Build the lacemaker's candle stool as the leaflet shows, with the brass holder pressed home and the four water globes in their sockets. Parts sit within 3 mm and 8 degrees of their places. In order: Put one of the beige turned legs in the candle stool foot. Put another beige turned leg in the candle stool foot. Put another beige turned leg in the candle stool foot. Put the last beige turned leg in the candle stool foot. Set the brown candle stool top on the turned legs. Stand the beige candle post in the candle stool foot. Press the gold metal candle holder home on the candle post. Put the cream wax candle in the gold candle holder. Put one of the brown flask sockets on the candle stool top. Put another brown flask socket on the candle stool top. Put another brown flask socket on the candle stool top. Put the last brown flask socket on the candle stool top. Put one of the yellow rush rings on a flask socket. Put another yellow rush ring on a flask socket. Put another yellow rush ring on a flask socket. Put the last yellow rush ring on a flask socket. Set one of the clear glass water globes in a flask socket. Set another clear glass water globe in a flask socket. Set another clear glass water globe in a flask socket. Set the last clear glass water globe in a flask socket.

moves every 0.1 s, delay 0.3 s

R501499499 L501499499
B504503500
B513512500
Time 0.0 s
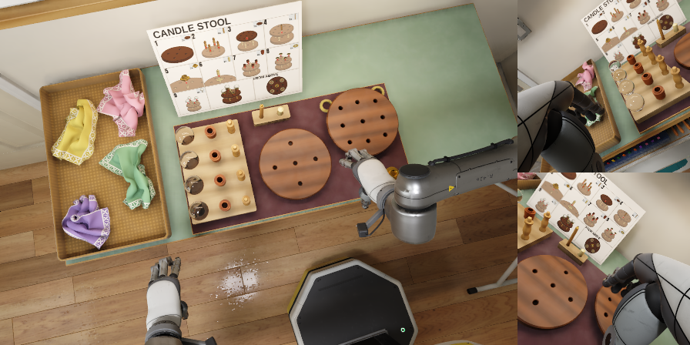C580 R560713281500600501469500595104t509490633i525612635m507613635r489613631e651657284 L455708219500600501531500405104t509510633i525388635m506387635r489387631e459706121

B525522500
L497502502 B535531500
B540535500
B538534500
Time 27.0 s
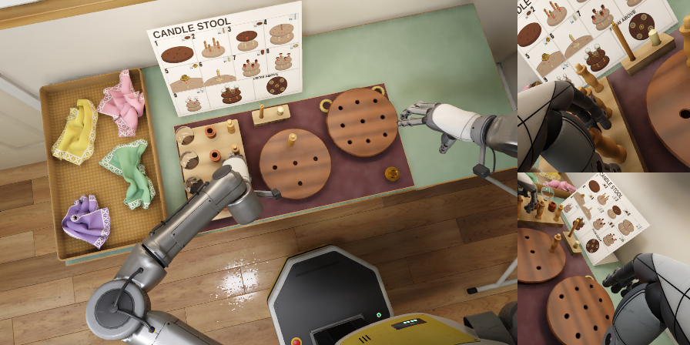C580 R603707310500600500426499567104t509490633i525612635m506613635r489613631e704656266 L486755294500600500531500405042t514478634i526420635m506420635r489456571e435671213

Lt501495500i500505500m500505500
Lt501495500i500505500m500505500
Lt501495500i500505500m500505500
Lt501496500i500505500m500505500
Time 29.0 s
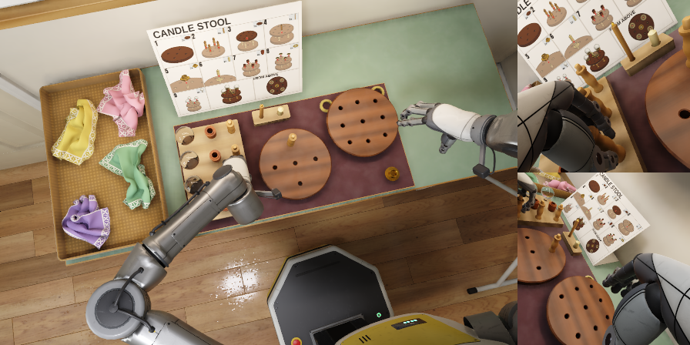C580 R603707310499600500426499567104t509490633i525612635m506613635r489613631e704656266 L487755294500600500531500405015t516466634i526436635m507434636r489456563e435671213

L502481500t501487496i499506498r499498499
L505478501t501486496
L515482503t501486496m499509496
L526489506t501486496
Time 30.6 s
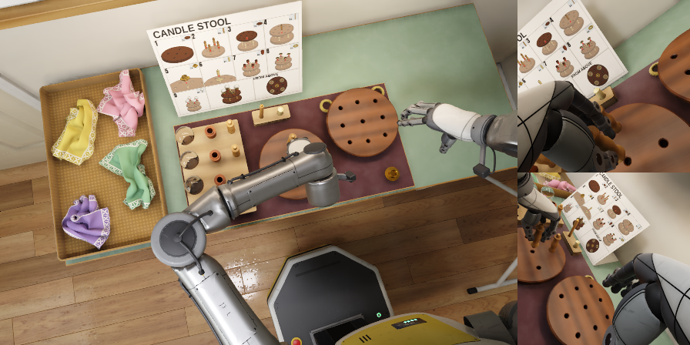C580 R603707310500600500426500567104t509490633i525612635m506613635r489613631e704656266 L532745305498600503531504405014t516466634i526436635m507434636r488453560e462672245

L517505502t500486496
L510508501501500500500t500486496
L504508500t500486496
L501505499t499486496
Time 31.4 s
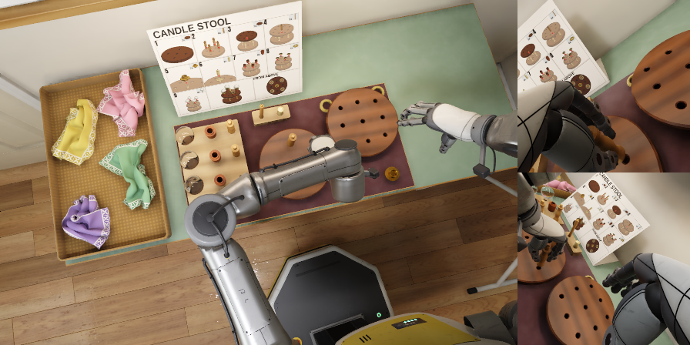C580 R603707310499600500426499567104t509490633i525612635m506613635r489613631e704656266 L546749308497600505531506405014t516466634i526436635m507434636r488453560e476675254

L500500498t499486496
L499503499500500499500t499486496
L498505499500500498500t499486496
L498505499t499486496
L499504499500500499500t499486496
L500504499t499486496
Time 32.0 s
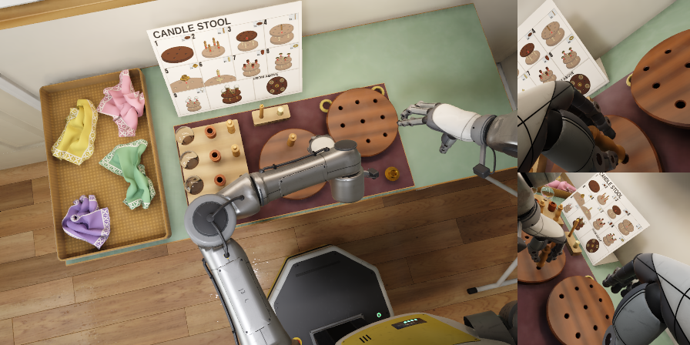C580 R603707310499600500426499567104t509490633i525612635m506613635r489613631e704656266 L546750308497600505531505405014t516466634i526436635m507434636r488453560e476676254

L500504499t499486496
L500504499t499486496
L499504499t498486496
L499504499t498486496
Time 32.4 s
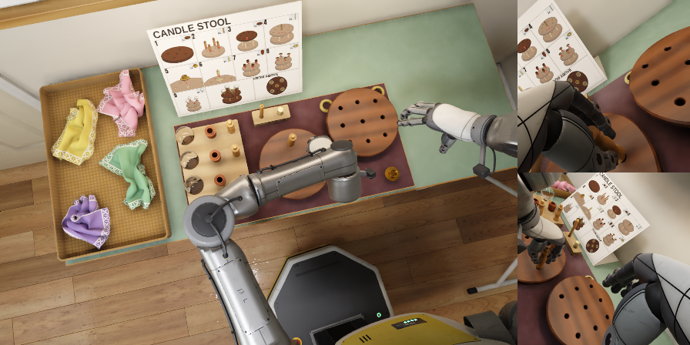C580 R603707310499600500426499567104t509490633i525612635m506613635r489613631e704656266 L545752308499600504531505405014t516466634i526436635m507434636r488453560e475678254

L500504499t498486496
Lt498486496
Lt498486496
Lt498486496
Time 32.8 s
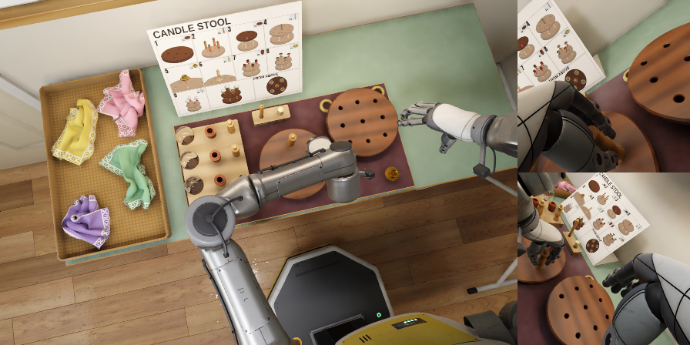C580 R603707310499600500426499567104t509490633i525612635m506613635r489613631e704656266 L545754308499600504531505405014t516466634i526436635m507434635r488453560e475679254

Lt498486496
Lt498489497i499504498m500507497
Lt499496499i500501499m500502499
Lt500501500i500499500m500499500
hold
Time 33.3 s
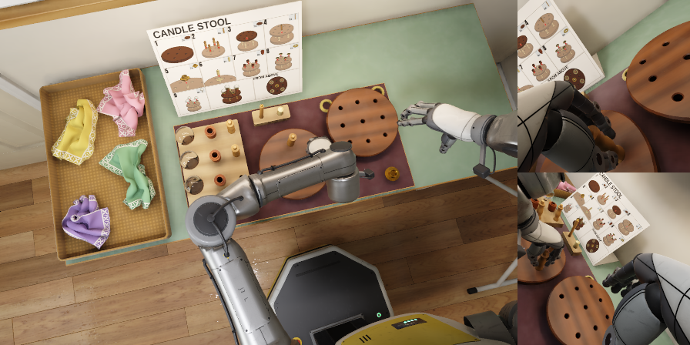C580 R603707310499600500426499567104t509490633i525612635m506613635r489613631e704656266 L546755308499600504531505405014t516466634i526436635m507434635r488453560e475680254

Li500499500m500499500
Lt500501500i500499500
L499500498t500503500i500497500m500497500
Lt499507499i500492500m500493499r500501503
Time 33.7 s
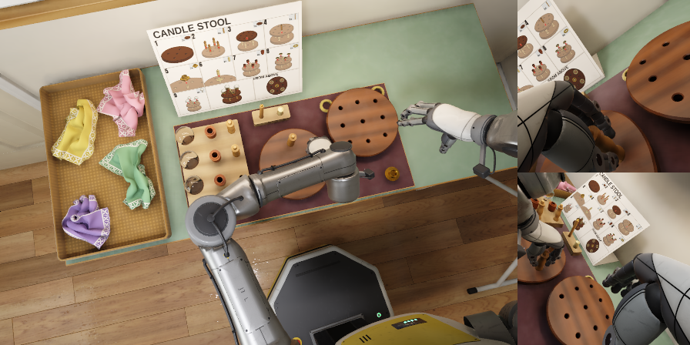C580 R603707310499600500426499567104t509490633i525612635m506613635r489613631e704656266 L546755309499600504531505405018t516468634i526435635m507432636r488453560e475680254

Lt499509500i500489501m500491500r501503507
Lt498510500i500488500m500490500r501503507
Lt499507500i500491500m500492500r500502506
Lr500500504
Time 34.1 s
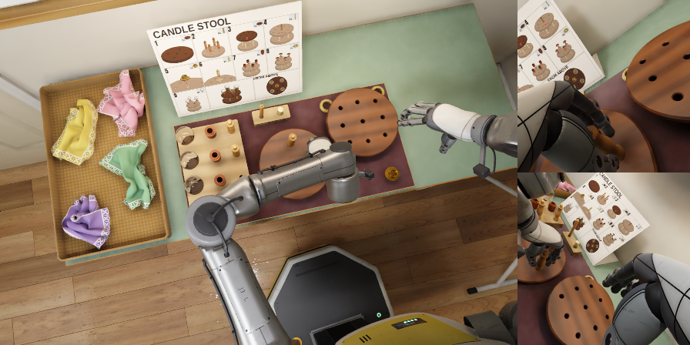C580 R603707310499600500426499567104t509490633i525612635m506613635r489613631e704656266 L545755308499600504531505405025t515471634i526431635m507429635r488453561e475680254

Lr500500503
hold
hold
hold
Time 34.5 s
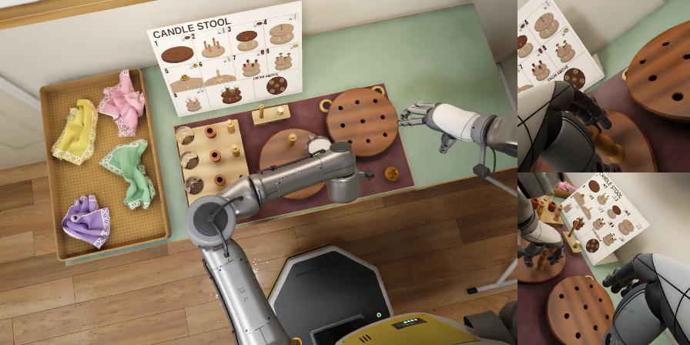C580 R603707310499600500426499567104t509490633i525612635m506613635r489613631e704656266 L545755308499600504531505405046t513480634i526418635m507418635r489457570e475680254

L500498499
L500496499
L499492499
L499486499
L499480499
L499473499
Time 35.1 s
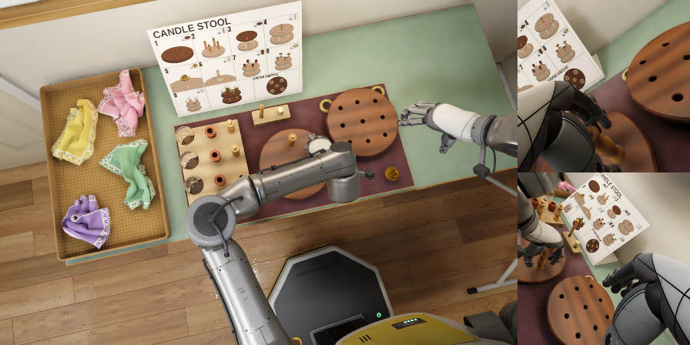C580 R603707310499600500426499567104t509490633i525612635m506613635r489613631e704656266 L546755308499600504531505405047t513481634i526418635m507417635r489456571e475679254

L498466499
L496460499
L490460499
L475470500
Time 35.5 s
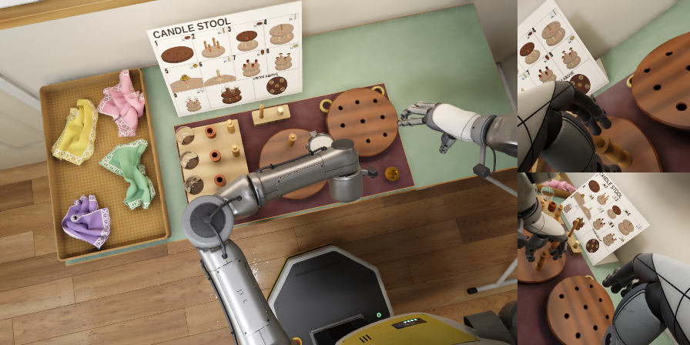C580 R603707310499600500426499567104t509490633i525612635m506613635r489613631e704656266 L545747308499600505531505405047t513481634i526418635m507417635r489456571e474674253

L462482502499500500500
L454493503
L452498503499500500500
L453500502499500499500
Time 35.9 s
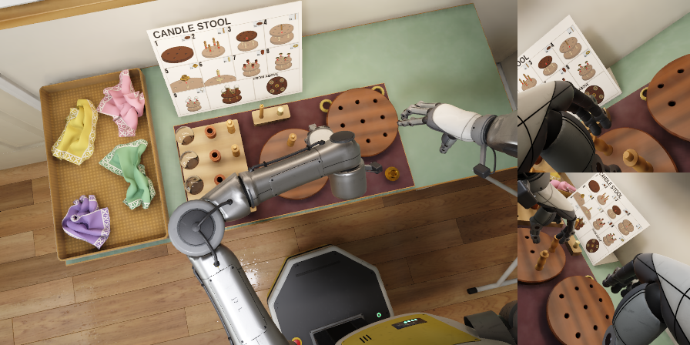C580 R603707310499600500426499567104t509490633i525612635m506613635r489613631e704656266 L541732309499600505531505405047t513481634i526417635m507417635r489456571e470665250

L453499502499500499500
L453499502499500500500
L453499503499500500500
L453499503
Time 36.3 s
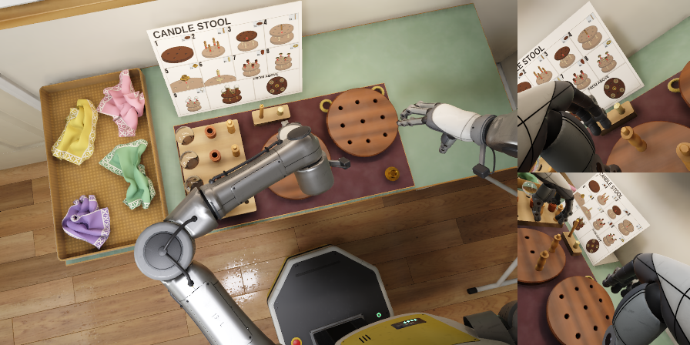C580 R603707310499600500426499567104t509490633i525612635m506613635r489613631e704656266 L521731310499600503531503405047t513481634i526417635m507417635r489456571e456663240

L452500502499500499500
L453503502
L456507502
L469518501
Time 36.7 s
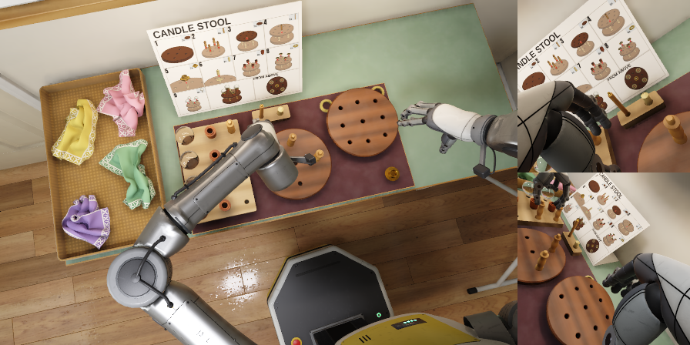C580 R603707310499600500426499567104t509490633i525612635m506613635r489613631e704656266 L502731312499600502531502405047t513481634i526417635m507417635r489456571e446663229

L482528500
L493533500
L498530500
L500525499
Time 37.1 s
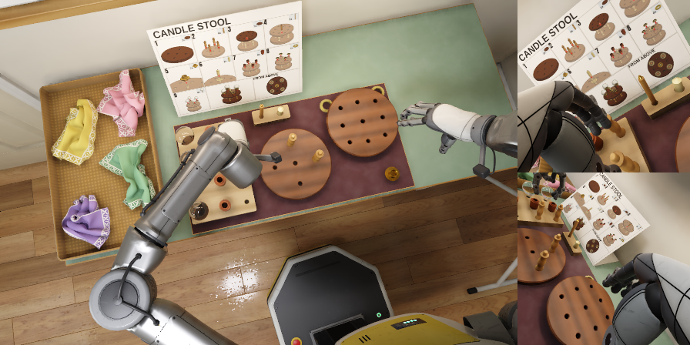C580 R603707310499600500426499567104t509490633i525612635m506613635r489613631e704656266 L485734312500600501531500405047t513481634i526417635m507417635r489456571e440665220

L500522498
L501517499
L501514499
L500509499
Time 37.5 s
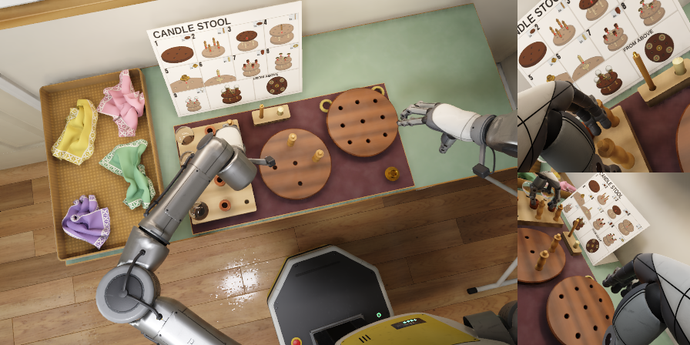C580 R603707310499600500426499567104t509490633i525612635m506613635r489613631e704656266 L483747313500600500531500405047t513481634i526417635m507417635r489456571e440671221

L499505498
hold
L500500499
hold
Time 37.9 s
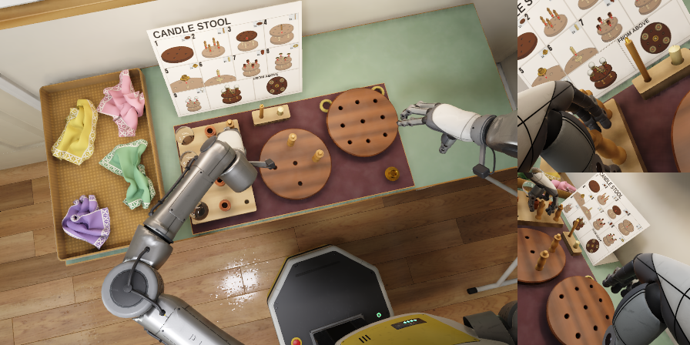C580 R603707310500600500426499567104t509490633i525612635m506613635r489613631e704656266 L483754313500600501531501405047t513481634i526417635m507417635r489456571e440675222

hold
Lt500498500i500502500m500502500
Lt501495500i500505500m500505500
L500499498
Lt501496500i500505500m500505500
Lt500497500i500505500m500505500
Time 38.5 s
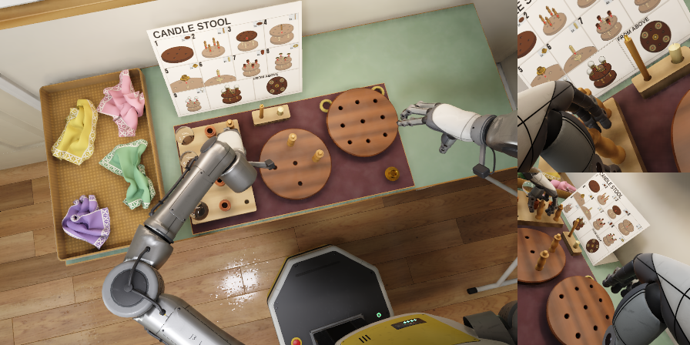C580 R603707310499600500426499567104t509490633i525612635m506613635r489613631e704656266 L483755313500600501531501405047t513481634i526418635m507418635r489456571e440675222

L500499499t500497500i500505500m500505500
Lt500497500i500505500m500505500
Lt501497500i500505500m500505500
Lt501497500i500505500m500505500
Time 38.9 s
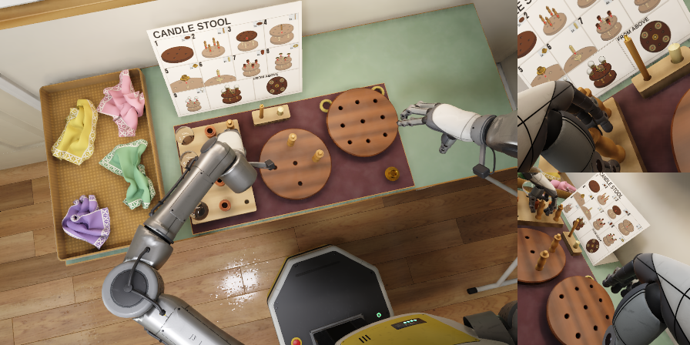C580 R603707310499600500426499567104t509490633i525612635m506613635r489613631e704656266 L483754312500600501531501405034t514475634i526425635m507424635r489456571e440675221

Lt501497500i500505500m500505500
Lt501497500i500505500m500505500
Lt501496500i500505500m500505500
Li500505500m500502500
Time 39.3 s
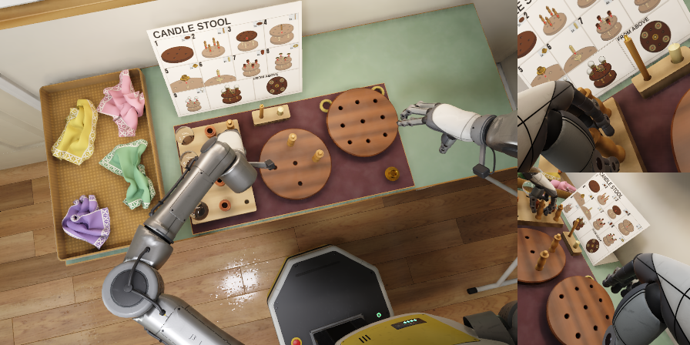C580 R603707310499600500426499567104t509490633i525612635m506613635r489613631e704656266 L483754313500600501531501405024t515472634i526431635m507431635r489456571e440675221

Lt500501500i500505500m500500499
Lt500498500i499501500m500503499
Lt501492498i499502498m500505498r500500499
Lt501487497i499503498m500506498r500500497
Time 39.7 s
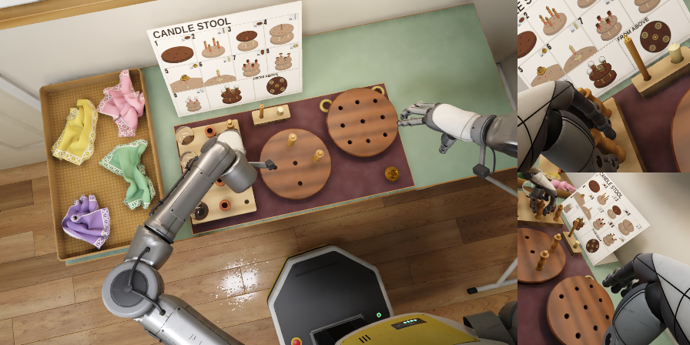C580 R603707310499600500426499567104t509490633i525612635m506613635r489613631e704656266 L483754313500600501531501405017t515469634i526437636m507435636r489456571e440675221

Lt501489497
Lt501490498i499504499r500500497
Lt501490498i499505499r500500497
Lt501490498r500500497
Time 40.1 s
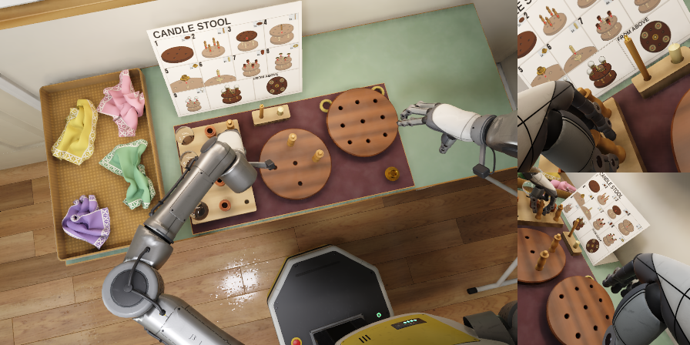C580 R603707310499600500426499567104t509490633i525612635m506613635r489613631e704656266 L483754313500600501531501405016t515469634i526438635m507436635r489456570e440675221

hold
Lt501490497r500499497
Lt501490497
Lt501490497r500499497
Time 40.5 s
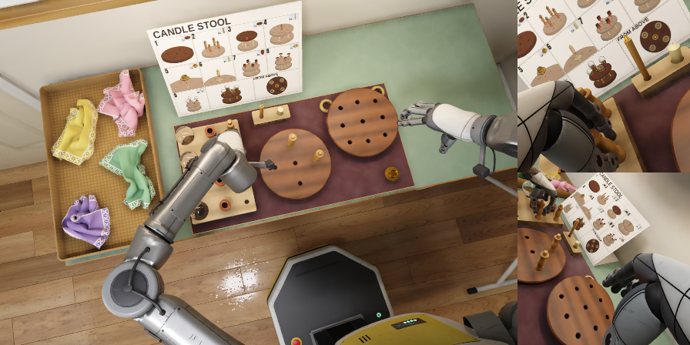C580 R603707310499600500426499567104t509490633i525612635m506613635r489613631e704656266 L483754313500600501531501405015t515468634i526438635m507436635r489456566e440675221

Lt501490498
Lt500490498r500499498
Lt500490498
Lt501490497r500498499
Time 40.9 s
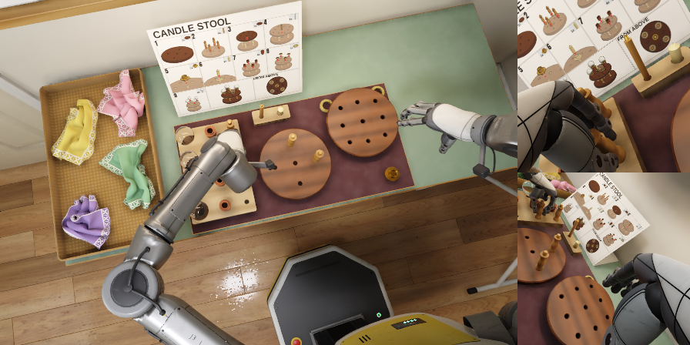C580 R603707310499600500426499567104t509490633i525612635m506613635r489613631e704656266 L483754313500600501531501405015t515468634i526438636m507435635r489455562e440675221

Lt501490497
Lt500490497
Lt500490497
Lt500490497
Lt500490498
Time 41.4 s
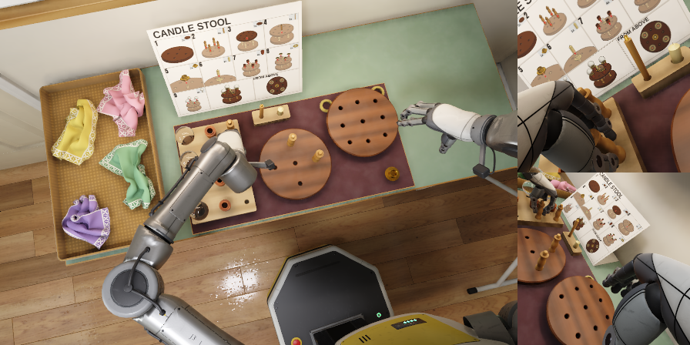C580 R603707310499600500426499567104t509490633i525612635m506613635r489613631e704656266 L483754313500600501531501405015t515468634i526438636m507435635r489453560e440675221

L500497498t500490498
L500494498t500490498
L501490499t500490497
L501487499t500490497
L502483498t500490497
L504480497t500490497
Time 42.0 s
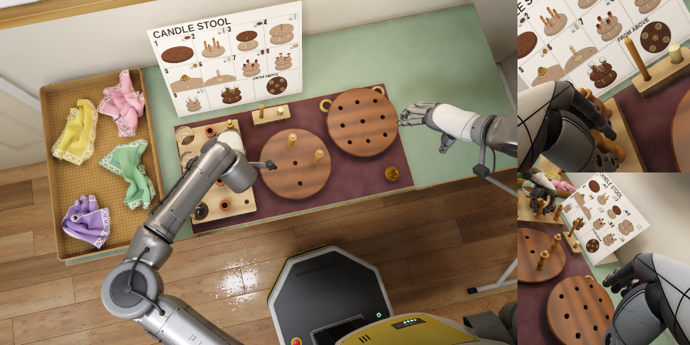C580 R603707310500600500426499567104t509490633i525612635m506613635r489613631e704656266 L483754312500600501531501405015t515468634i526438636m507436635r489453560e440675221

L511482493t500490497
L520487489t500490498
L529493486499500500500t500490498
L535498483t500490498
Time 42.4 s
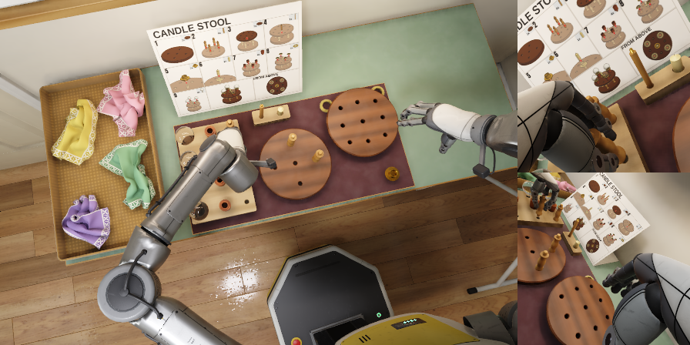C580 R603707310500600500426499567104t509490633i525612635m506613635r489613631e704656266 L484747312500600501531501405015t515468634i526438636m507435635r489453560e440672221

L539501481t500488497m500506498
L540501479t500487497i499505498m500507498
L542501478t501486496i499506498m499508497
L541501479499500500500t500486496
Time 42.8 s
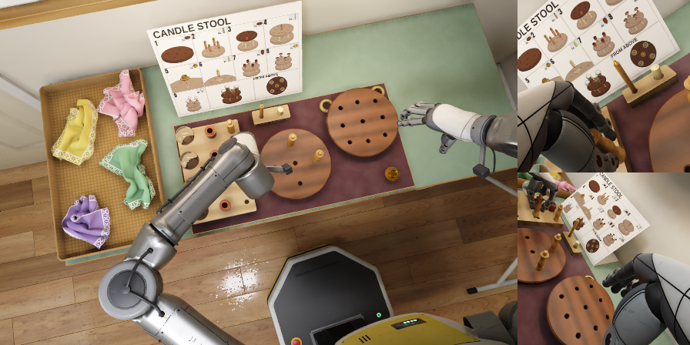C580 R603707310500600500426500567104t509490633i525612635m506613635r489613631e704656266 L495744307500600501531500405015t515468634i526438635m507435636r489453560e442670223

L539500480t500486496
L536500482t500487496
L533500484t500487496
L529501485499500499500t500489497i498505498m500507497
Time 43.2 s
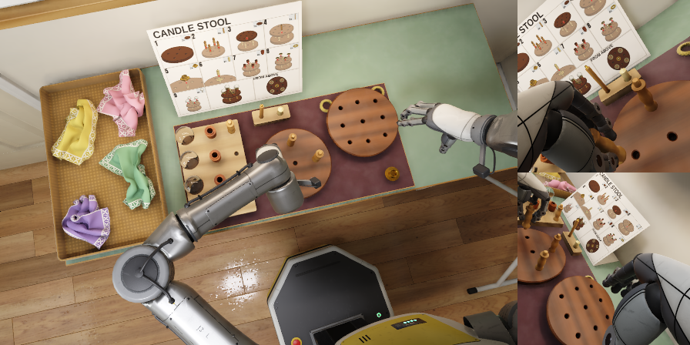C580 R603707310500600500426500567104t509490633i525612635m506613635r489613631e704656266 L512745299500600500531500405014t516467634i526438635m506435636r489453560e447671231

L524501487t500487497i498506498m500508497
L519502489t500489497i499505498m500507497
L513505493t500491498i499504499m500506498
L508509495t500491498
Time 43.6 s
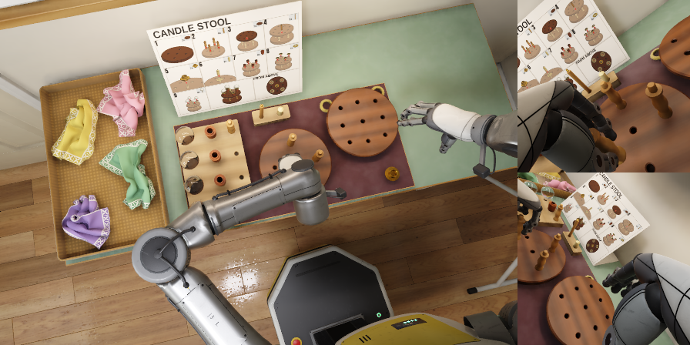C580 R603707310500600500426499567104t509490633i525612635m506613635r489613631e704656266 L526745292501600500531499405014t516467634i526438635m506435636r489453560e454673238

L504508497t499491497
L501505498t499490497m500506497
Lt499490497
L499500499t499490497
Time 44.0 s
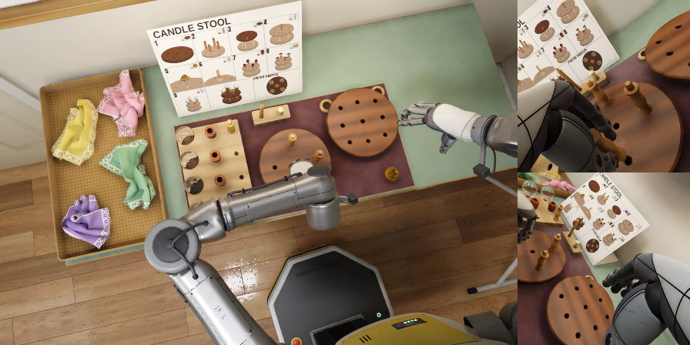C580 R603707310499600500426499567104t509490633i525612635m506613635r489613631e704656266 L533748289501600499531499405015t515468634i526438636m506435636r489453560e458676242

Lt499490498
Lt499490498
Lt499490498
L499500499501500500500t499490497
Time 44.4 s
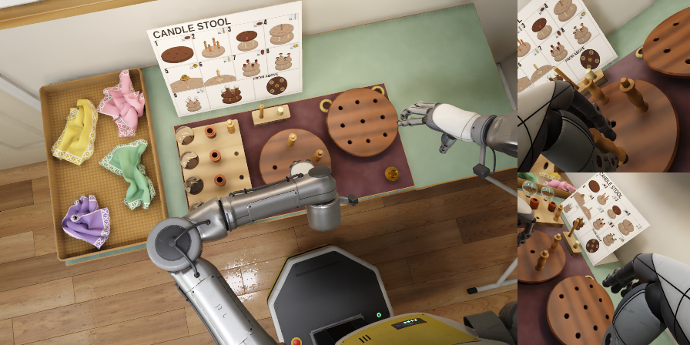C580 R603707310499600500426499567104t509490633i525612635m506613635r489613631e704656266 L533749289501600499531499405015t516468634i525438636m506436636r489453560e459677243

L499501499502500501500t499490497
L498502498503500501500t499490497
L499503498503500500500t499490498
L499504498502500500500t499490498
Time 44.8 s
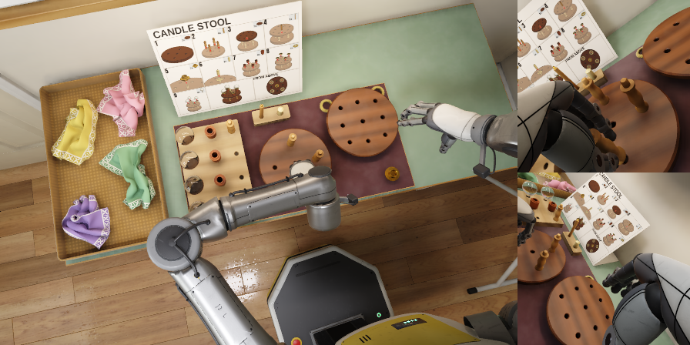C580 R603707310499600500426499567104t509490633i525612635m506613635r489613631e704656266 L533749289501600499531499405015t515468634i525438636m506436636r489453560e459677243

L499504499t499490498
L499504499t499490497
L500504499t499490497
L500505499t499490497
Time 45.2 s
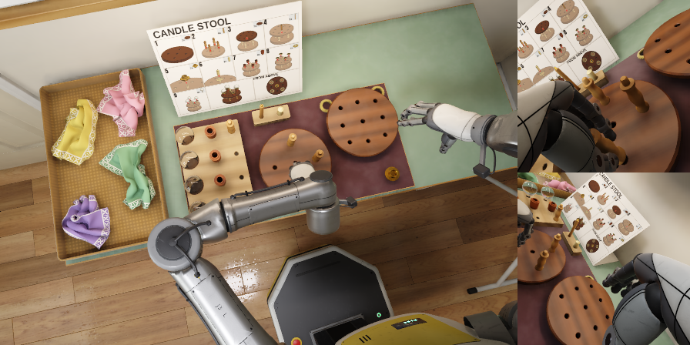C580 R603707310499600500426499567104t509490633i525612635m506613635r489613631e704656266 L533751289500600503531503405015t515468634i525438636m506436636r489453560e459678243

L499504499t498490497
L499504499t498490498
L499504498t498490498
Lt498490498
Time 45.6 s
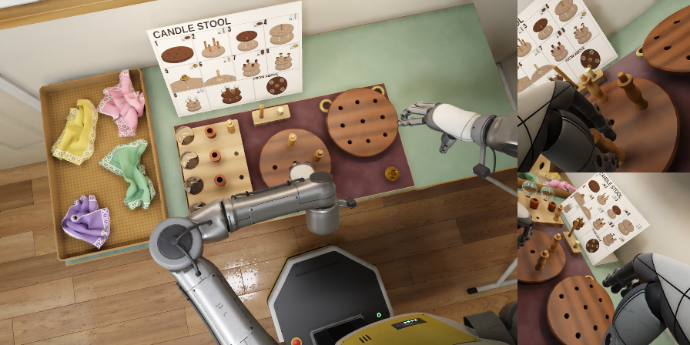C580 R603707310499600500426499567104t509490633i525612635m506613635r489613631e704656266 L533753289500600503531503405015t516468634i525438636m506436636r489453560e459679243

Lt498490497
L500500499t498490497
Lt498490497
Lt498493498i500503499m500504498
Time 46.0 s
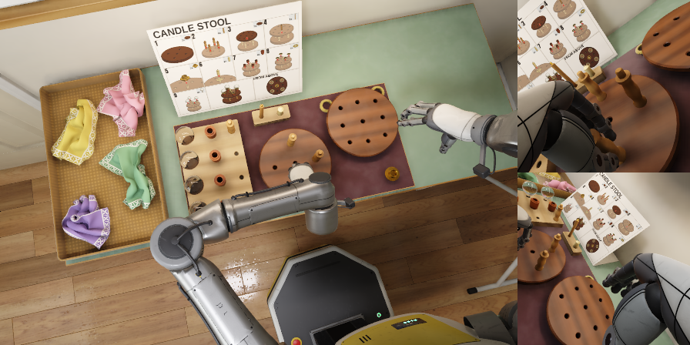C580 R603707310499600500426499567104t509490633i525612635m506613635r489613631e704656266 L533755289500600503531503405015t515468634i525438636m506436636r489453560e459680243

Lt499498500i500501500m500501500
Lt500501500i500499500m500499500
hold
Lt500501500i500499500m500499500
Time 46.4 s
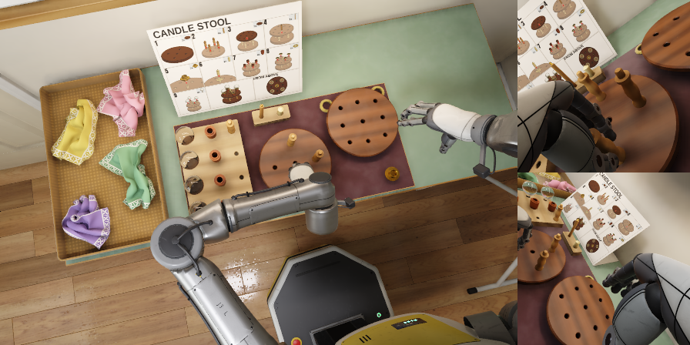C580 R603707310499600500426499567104t509490633i525612635m506613635r489613631e704656266 L533755289500600503531503405015t515468634i526438636m506435636r489453560e459681243

Li500499500m500499500
Lt500503500i499497500m500497500
Lt499506500i499492500m500492500r500502503
Lt499508500i500487500m500490500r500503507
Lt499509500i501486500m500489500r500503507
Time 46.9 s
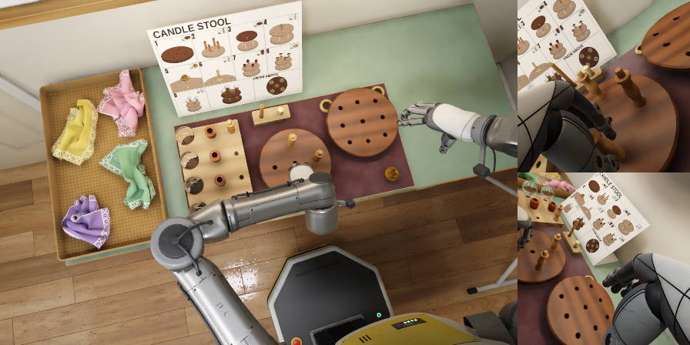C580 R603707310499600500426499567104t509490633i525612635m506613635r489613631e704656266 L533755289500600503531503405019t515470634i526437636m506434636r489453560e459681243

Lt499508499i500489499m500491499r500501506
Lt499504499r500500504
Lt500501500i500497500r500500503
Lt500499500
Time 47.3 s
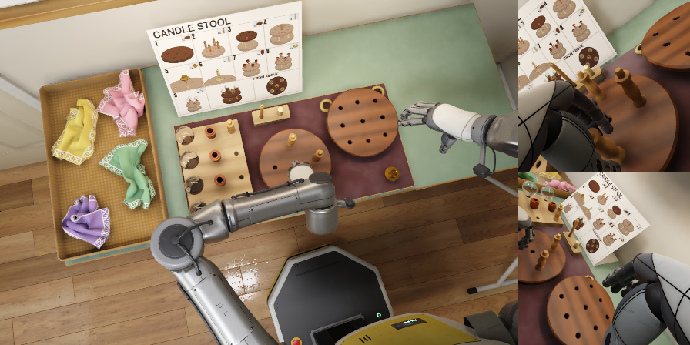C580 R603707310499600500426499567104t509490633i525612635m506613635r489613631e704656266 L533755289500600503531503405039t514478634i526423636m506423636r489456566e459681243

hold
Lt500499500
L499498499
L499496499
L499492499
L499485499
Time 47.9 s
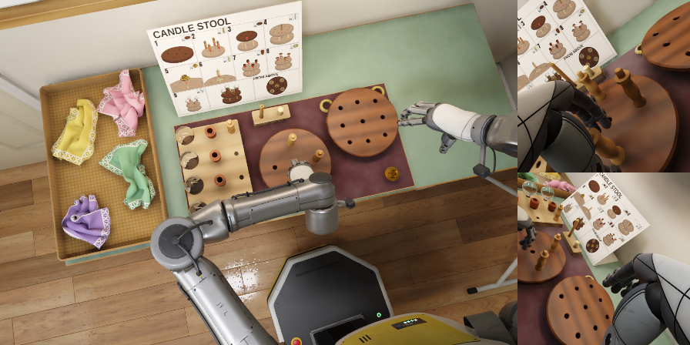C580 R603707310499600500426499567104t509490633i525612635m506613635r489613631e704656266 L533755289500600503531503405048t513482634i526417636m507417635r489456571e459681243

L499478499
L499470499
L499465499
L495460503
